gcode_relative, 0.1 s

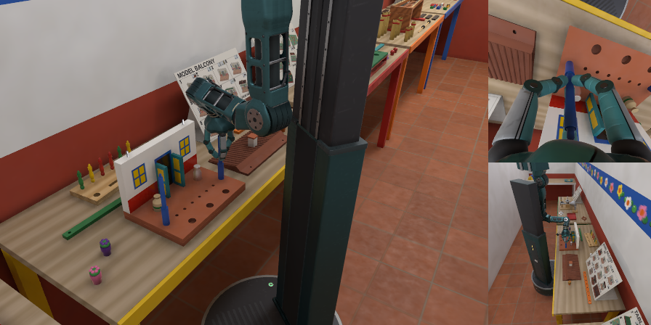R 103 -236 123, 1 0 -100, 91 41 1, 8, tips 0 -12 152, 11 6 152, -11 6 153. Base. Camera 424 821 774, -30 -79 -53, -94 35 0

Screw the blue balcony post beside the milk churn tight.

G91 G1 X-0.3 Y0.5 Z0.0 A-0.2 B0.1 C-7.9 S0.0
M100 (index) -0.9 -0.9 -1.2
M100 (middle) 1.1 -0.5 -0.4
